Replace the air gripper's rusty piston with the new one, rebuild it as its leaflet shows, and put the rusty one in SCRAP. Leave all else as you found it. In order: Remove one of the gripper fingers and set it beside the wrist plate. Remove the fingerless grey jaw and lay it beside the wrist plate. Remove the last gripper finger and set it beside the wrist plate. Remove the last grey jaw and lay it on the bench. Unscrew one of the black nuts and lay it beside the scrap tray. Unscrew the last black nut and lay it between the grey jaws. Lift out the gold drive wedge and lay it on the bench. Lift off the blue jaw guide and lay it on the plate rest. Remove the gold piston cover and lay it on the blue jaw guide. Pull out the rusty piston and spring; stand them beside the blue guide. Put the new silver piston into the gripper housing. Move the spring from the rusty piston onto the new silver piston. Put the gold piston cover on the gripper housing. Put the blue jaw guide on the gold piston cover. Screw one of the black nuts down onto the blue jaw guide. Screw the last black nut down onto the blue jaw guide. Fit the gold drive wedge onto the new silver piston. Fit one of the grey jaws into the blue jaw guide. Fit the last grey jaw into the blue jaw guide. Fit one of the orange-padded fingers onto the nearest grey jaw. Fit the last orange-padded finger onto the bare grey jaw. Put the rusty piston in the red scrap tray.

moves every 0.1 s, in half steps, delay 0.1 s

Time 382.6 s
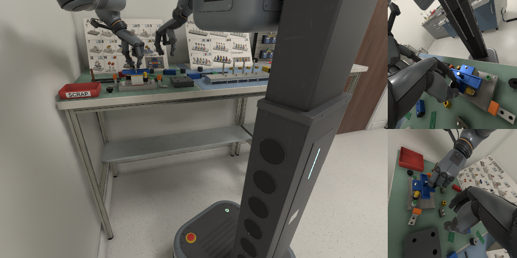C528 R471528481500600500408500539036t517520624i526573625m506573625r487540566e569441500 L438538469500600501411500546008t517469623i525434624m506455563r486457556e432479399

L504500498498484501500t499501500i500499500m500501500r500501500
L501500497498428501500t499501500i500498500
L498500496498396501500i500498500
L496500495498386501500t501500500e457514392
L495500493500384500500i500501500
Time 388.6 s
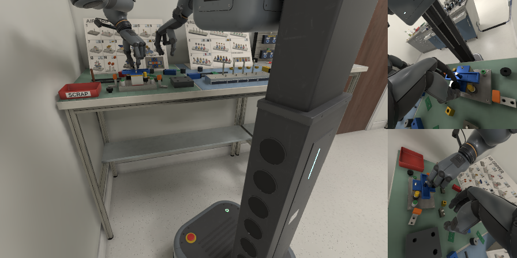C528 R472528481500600500408500539036t517520624i526573625m506573625r487540566e569441500 L439538469500600500417500555012t519473624i525432624m506456568r487460559e433478400

L498500496500454500500t499500499
L497500497500410500500t499499499e460512425
L494500496500390500500
L494500496500386500500
L497500497499386498500t501499500
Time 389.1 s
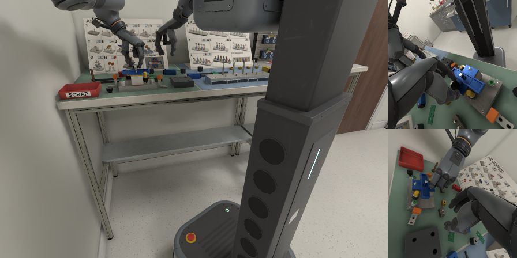C528 R471528481500600500408500539036t517520624i526573625m506573625r487540566e569441500 L438538469499600500400499494012t517473623i525433624m506456568r487460560e425482381

L498500496499386498500e476498389
L498500496500390500500
L498500496503398501500t499502501i500499501m500500506r500500504
L501500497503402501500t498498501i500499500m500500507r500500507e506522430
L503500497502402499500e524562449
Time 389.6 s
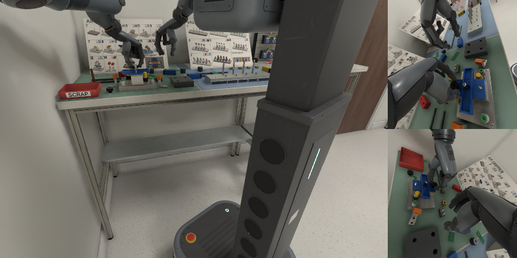C528 R472528481500600500408500539036t517520624i526573625m506573625r487540566e569441500 L438538468499600499443499418012t518473623i525432625m506456569r487460560e420480361

L502498499502418499500t499496500
L500498500503456501500t501498499i500505499
L501500502501504502500t501493498i499510498m500500498r500500498
L501502502501556502500t502488496i499515496m500500497r500500497e490480513
L498502501500588500500t502486496i499515496m500500497
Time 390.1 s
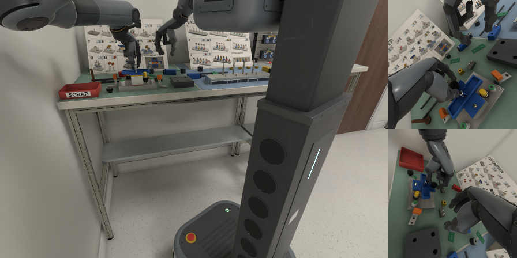C528 R472528481500600500408500539036t517520624i526573625m506573625r487540566e569441500 L438538468500600500485500401008t517470623i525434624m506456573r487460565e423488355

L496502502500600500500m500500497r500500497
L497500503502604499500t500487496m500500497r500500497
L498498505501608497500t498488496m500500497
L499498507499612498500t497488496m500500497r500500497
L499498509500614500500t495489496m500500497
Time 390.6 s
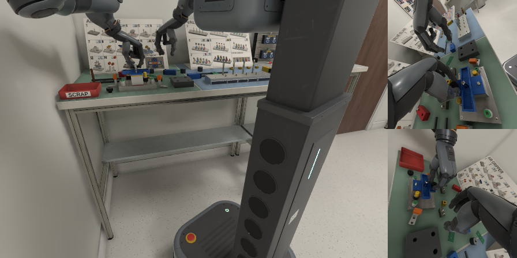C528 R472528480500600500408500539036t517520624i526573625m506573625r487540566e569441500 L438538468500600500417500445005t521468623i525436624m506456569r487460561e423485369

L502498510502616499500e529474618
L505498511502616499500m500500497r500499498e538470612
L507496512500610500500t496493498i500506498e544472607
L510496513500572500500t499498500i500501500m500499500r500500499
R504500505 Lt501500500i500499500m500500502r500501501
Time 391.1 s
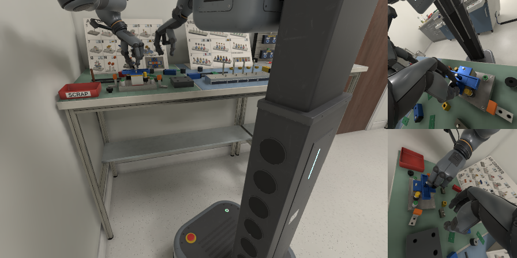C528 R471528480500600500408500539036t517520624i526573625m506573625r487540566e569441500 L438538468500600500413500549004t520468622i525438624m506456565r487459558e432479398

Lt501500500i500499500
L507498506500502500500t499501500i500499500
Lt498501500i500498500
R501502502 Lt497501499
R500500500 L503500503
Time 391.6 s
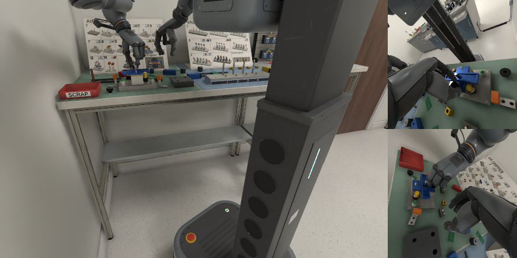C528 R472528481500600500408500539036t517520624i526573625m506573625r487540566e569441500 L438538469500600500416500554009t523471623i525434625m506456567r487460559e433479400

R499500498 Lt497499499
Lt498498499
Li500501499
L501500497
R500500500
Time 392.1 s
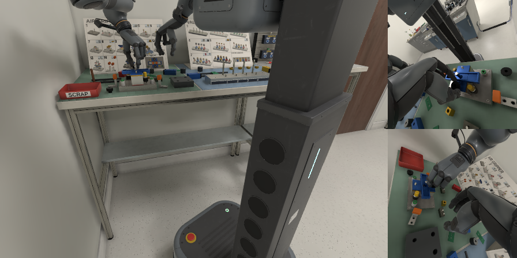C528 R472528481500600500408500539036t517520624i526573625m506573625r487540566e569441500 L439538469500600500416500555011t520472622i525433624m506456567r487460559e433479400

Lt500497500
hold
R502498499 Lt501496499
hold
L499500498500478500500t502496499
L499500498499436503500
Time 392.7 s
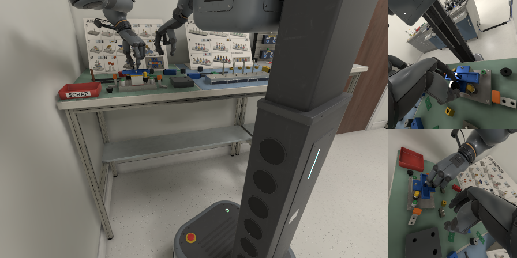C528 R472528481500600500408500539036t517520624i526573625m506573625r487540566e569441500 L439538469500600500413500549011t520472622i525434624m506456567r487460559e432479398

L497500497498402501500t502495500i500500501
L495500493500388500500e458516394
L497498493502386499500t497497500i500503500m500500508r500500507e462510382
L500498496502386499500t497491497i499512496m500500505r500499505e471506384
L501498497501406497500t498484495i498520493m500499500r500499501
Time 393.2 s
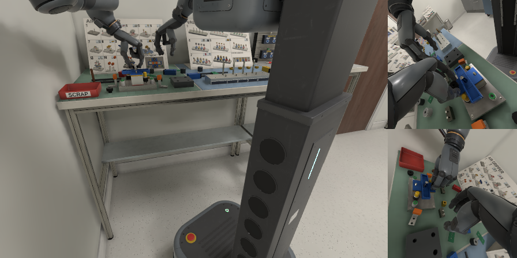C528 R471528480500600500408500539036t517520624i526573625m506573625r487540566e569441500 L438538468499600500410499456007t518469622i525434624m506456572r487460564e423483373

L501498502501450497500t502485495i499518494m500500497r500500497
L498498505502484499500i499516495m500500497r500500497
R500502504 Lt506482495i499516494m500500497r500500497
Lm500500497
Lm500500497r500499497
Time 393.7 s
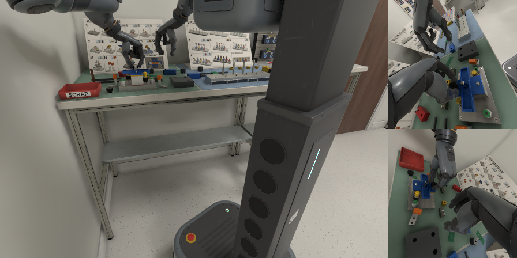C528 R472528481500600500408500539036t517520624i526573625m506573625r487540566e569441500 L438538467500600500422500437005t516468622i525437624m506456567r487459559e422483366

Lm500500497
L496498506500520500500
L497500508501566502500t505483494i499517494m500499498r500499499
L499500509503600501500
R499502503 L499498509502614499500
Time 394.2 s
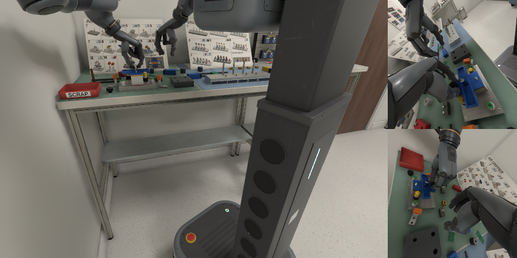C528 R472528481500600500408500539036t517520624i526573625m506573625r487540566e569441500 L438538468499600501404499473006t521468623i525436624m506455563r487458557e424483377

L502500506499616498500
R500500500 L505500507500614500500t497484494e543476608
L506498508500594500500e539476583
L506496510500552500500t496486495i499515494
L508496510500518500500i499514494
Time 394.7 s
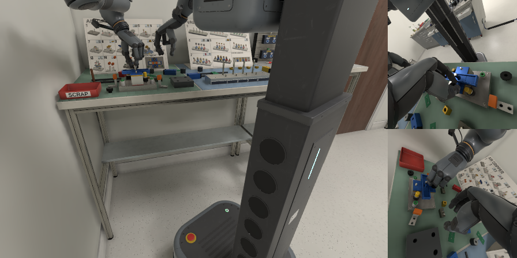C528 R471528480500600500408500539036t517520624i526573625m506573625r487540566e569441500 L437538467500600500415500553000t524463621i525441623m506455563r486458557e432479399

L508498510t494486495
hold
R504500505
hold
hold
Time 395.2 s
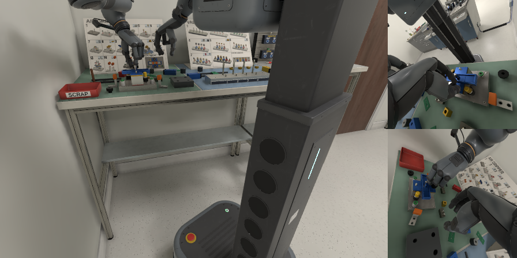C528 R471528480500600500408500539036t517520624i526573625m506573625r487540566e569441500 L437538467500600499416500554000t524464622i525441623m506455563r486458557e433479399

L512500512t496492497i499508497
L512500512502496499500t500499500i500501500
L510500513502458499500t500501500i500499500
R502502504 L507500512503414501500t492502501i500498501m500501512r500502510
L504498509503392501500t491496499i499506498m500501510r500502508e458516403
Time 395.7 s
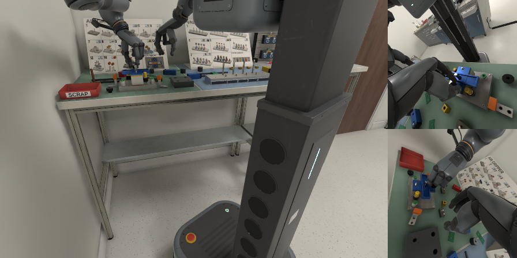C528 R472528481500600500408500539036t517520624i526573625m506573625r487540566e569441500 L438538468499600499403499525004t525466623i525436625m506456566r487459559e429481393

L501498508502394499500t493489497i499514496m500501504r500501504e464514398
R499500503 L500498506504432498500t497485495i499516494m500500497r500500497e478506431
L500498511504472498500t501485495i499515495r500500497
Lt504485495m500500497r500500497
Lm500500497r500500497
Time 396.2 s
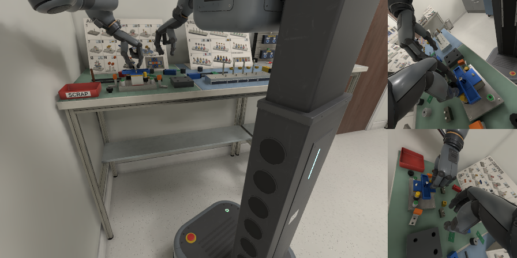C528 R472528480500600500408500539036t517520624i526573625m506573625r487540566e569441500 L438538467500600499403500474004t518468623i525438624m506456569r487460561e424482378

hold
Lt504484495m500500497r500499498
L501498513502506499500
L502498514502546499500
L504500516503590501500t504485495m500499498r500499498
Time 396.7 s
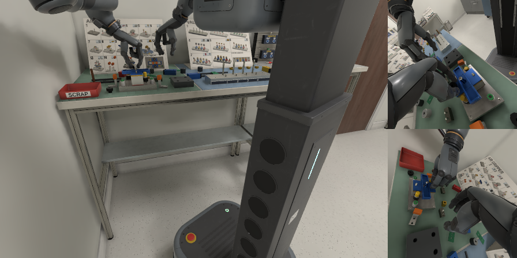C528 R471528480500600500408500539036t517520624i526573625m506573625r487540566e569441500 L438538467500600500401500487004t520467623i525437624m506456565r487459558e425482382

L506500515502610499500
L506498510502606499500
L508498508500570500500t498488496r500499500
L506498508500528500500
Lt494489497
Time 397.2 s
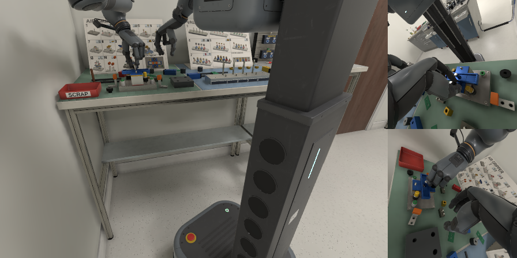C528 R471528481500600500408500539036t517520624i526573625m506573625r487540566e569441500 L438538468500600500416500554000t527464622i525439624m506455563r486457556e433480399

hold
L508498510t497492498i499510497
Lt499497499i500504499
Lt500500499i500500499
Lt499501500i500499500
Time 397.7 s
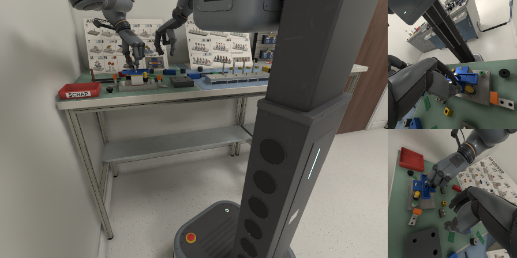C528 R471528480500600500408500539036t517520624i526573625m506573625r487540566e569441500 L438538468500600500416500554003t529466623i525437625m506455563r486457557e433479400

Lt499501500i500499500
Lt498502500i500499500
Lt496507500i500496500m500500502r500501501
L504498505t493514501i501491500m500500506r500501505
Lt488515501i501491500m500502507r500503507
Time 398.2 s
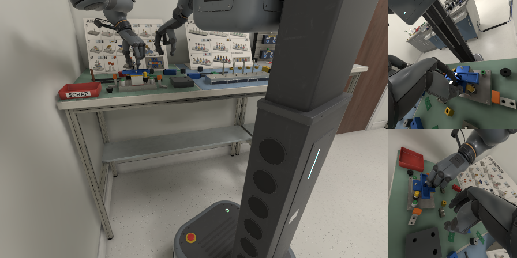C528 R471528481500600500408500539036t517520624i526573625m506573625r487540566e569441500 L439538469500600500416500554013t526473623i526431625m506456565r487458558e433479400

Lt489510500i500496500m500501507r500502507
Lt494502500m500500506r500501505
L499500498r500500503
R499500498 L499500498i500501500
Lm500500501r500500501
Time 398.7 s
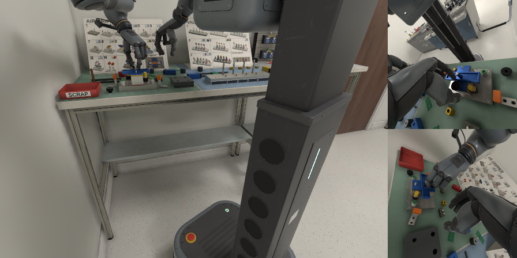C528 R471528481500600500408500539036t517520624i526573625m506573625r487540566e569441500 L439538469500600500416500555023t517481624i526427625m506456574r487460566e433479400

hold
hold
L500500500
L500498500e496490502
L500486500e492478501
L500474500e490474498
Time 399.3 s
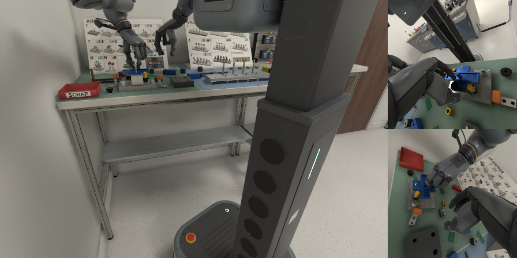C528 R471528481500600500408500539036t517520624i526573625m506573625r487540566e569441500 L439537469500600500416500555022t517480624i526427625m506456574r487460567e433479400

L499468498500496500500e489476494
L498470496500490500500e486480488
L494480490500476500500e481494469
L489492483500460500500e474504452
L484500476500444500500e467506431
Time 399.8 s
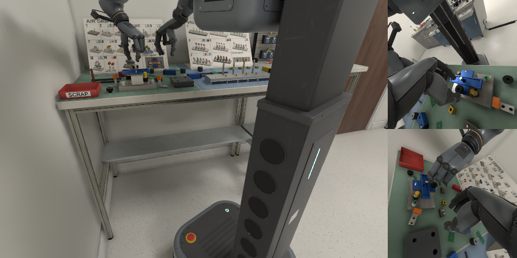C528 R471528481500600500408500539036t517520624i526573625m506573625r487540566e569441500 L438531468499600500410499543022t517480624i526427625m506456574r487460567e429474397

L480500473499430498500e466510419
L479500470499424498500e470514406
L478500468500422500500
L478502468500422500500
L479502470500422500500
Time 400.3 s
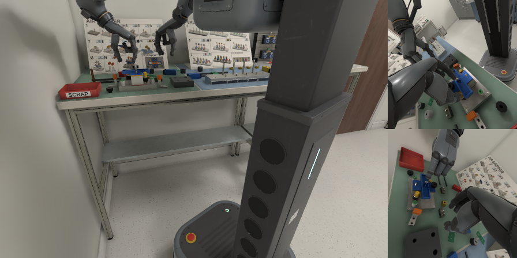C528 R471528481500600500408500539036t517520624i526573625m506573625r487540566e569441500 L432531459499600500404499472022t517480624i526427625m506456574r487460567e420476369

L480502472502422499500
L479504470502422499500e497474408
L479508470500422500500
L480512472500424500500
L480514472500422500500
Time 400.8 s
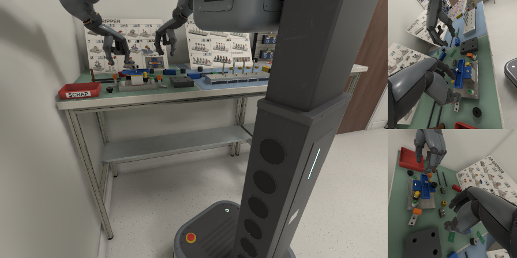C528 R471528481500600500408500539036t517520624i526573625m506573625r487540566e569441500 L426533452500600500447500415022t517480624i526427625m506456574r487460567e419469345

L480514472500422500500
L481520471500422500500
L482528473500424500500
L481542475500428500500
L482552477501434502500
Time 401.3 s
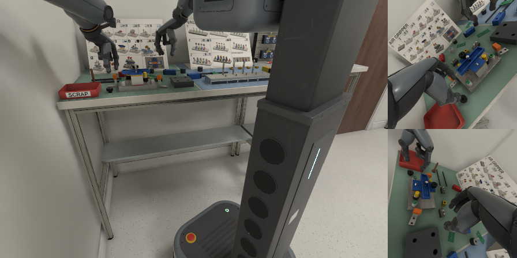C528 R471528481500600500408500539036t517520624i526573625m506573625r487540566e569441500 L420539445500600500515500401022t517480624i526427625m506456574r487460567e423469333

L483552481501444502500
L488544486501456502500
L492532490500470500500
L495520493500482500500
L497510497500490500500
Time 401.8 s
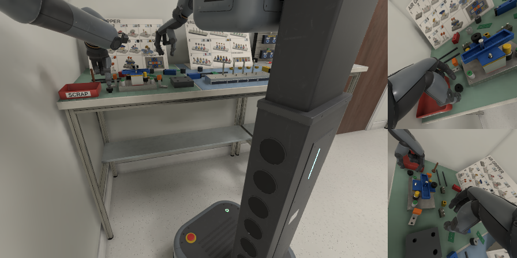C528 R471528481500600500408500539036t517520624i526573625m506573625r487540566e569441500 L418549441500600501549500413022t517480624i526427625m506456574r487460567e426480331

hold
hold
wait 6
L501500502
hold
hold
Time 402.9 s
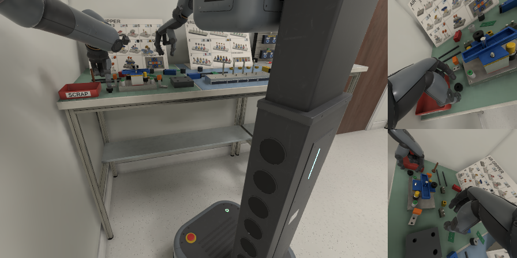C528 R471528481500600500408500539036t517520624i526573625m506573625r487540566e569441500 L417550441500600501550500413022t517480624i526427625m506456574r487460567e426481331

hold
L500512500498500501500
L498524501
L498528501
L500524500
L500514500
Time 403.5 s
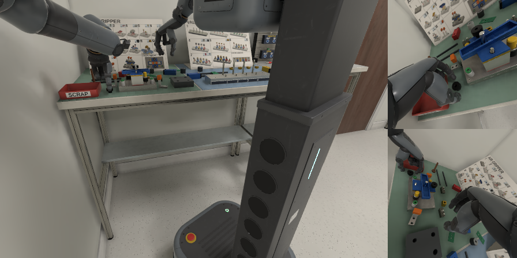C528 R471528481500600500408500539036t517520624i526573625m506573625r487540566e569441500 L417555441500600500550500413022t517480624i526427625m506456574r487460567e427484332

hold
hold
Lt500497500i500502500
Lt500492500i499508500
Lt500488500i499511500
Lt500494500i500506500
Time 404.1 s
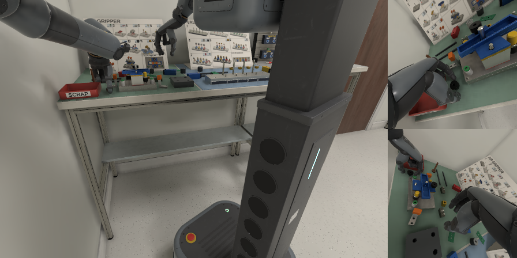C528 R471528481500600500408500539036t517520624i526573625m506573625r487540566e569441500 L417556442500600500550500413015t517476624i525432625m506456574r487460567e427484332

Lt500496499i499504499r500500499
Lt501491497i499509497m500500497r500500497
Lt502485496i499514495
Lt502486496m500500497r500500497
Lt502486496i499514495m500500497r500500497
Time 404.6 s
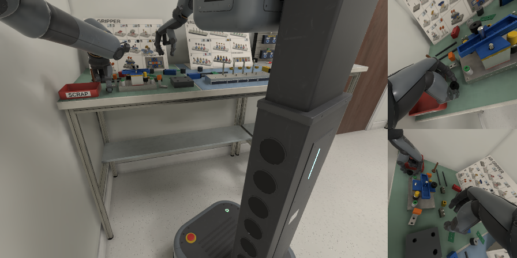C528 R471528481500600500408500539036t517520624i526573625m506573625r487540566e569441500 L417556442500600500550500413008t516471623i525436624m506456572r487460564e427484332

Lt503486496i499514495m500500497r500500497
Lm500500497r500500497
Lm500500497r500500497
hold
L500498500m500500497r500499498
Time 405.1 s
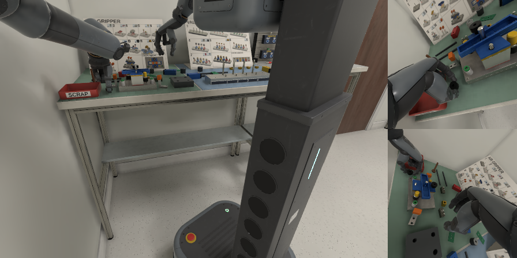C528 R471528481500600500408500539036t517520624i526573625m506573625r487540566e569441500 L417556442500600500550500413008t515471623i525436624m506456567r487460559e427484332

L500486500
L503470501500502500500
L514450507500508500500t504486496m500499498r500499499
L527434513500516500500
L546420522500526500500
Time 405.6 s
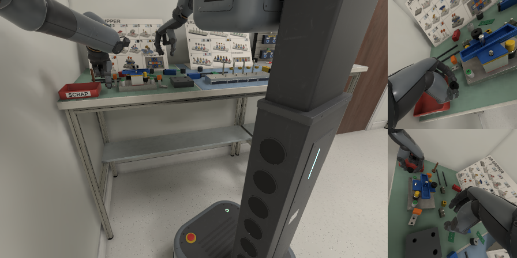C528 R471528481500600500408500539036t517520624i526573625m506573625r487540566e569441500 L419548442500600500547500412008t516471623i525436624m506456564r487458557e425479332

L563418528500534500500
L575436534500540500500
L577460535500542500500
L567482531499536498500
L550498522499528498500
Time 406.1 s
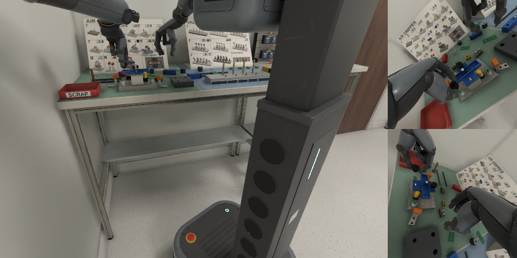C528 R471528481500600500408500539036t517520624i526573625m506573625r487540566e569441500 L437532450499600500515500401008t516471623i525436624m506455563r487458557e422475338

L530512514499516498500
L513518505500506500500
L503514501
L502506499502500499500
hold
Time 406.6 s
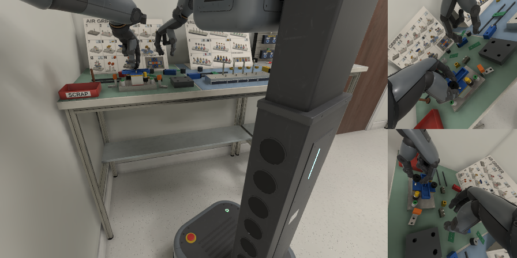C528 R471528481500600500408500539036t517520624i526573625m506573625r487540566e569441500 L442535452499600500505500400008t516471623i525436624m506455563r487458557e422478340

hold
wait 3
L500506500
L503512501
L503514501
L500512500t505486496r500499499
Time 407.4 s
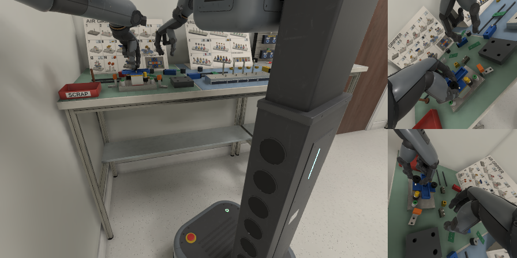C528 R471528481500600500408500539036t517520624i526573625m506573625r487540566e569441500 L443536453500600500505500400008t516471623i525436624m506455563r487458557e422479340

hold
hold
hold
hold
hold
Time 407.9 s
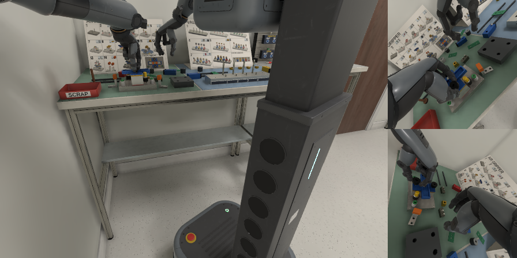C528 R471528481500600500408500539036t517520624i526573625m506573625r487540566e569441500 L443538453500600500505500400008t518470623i525436624m506455563r486457556e422480340

L500502500
L500504500500506500500e497492503
L500504500498536501500e487460510
L499502498497566499500
L497502499499580498500t502487496i499515495
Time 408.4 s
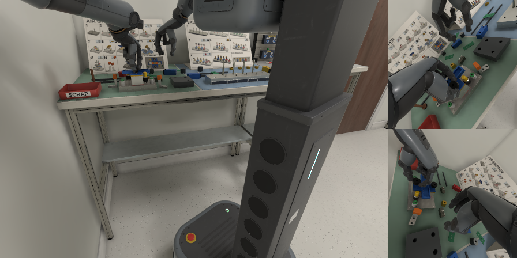C528 R471528481500600500408500539036t517520624i526573625m506573625r487540566e569441500 L443538453499600499480499402008t518470623i525436624m506455563r486457556e420473343

L497502499501584497500
L499502498502584499500
L499502498500592500500
L500500500499604498500
L500500500499612498500
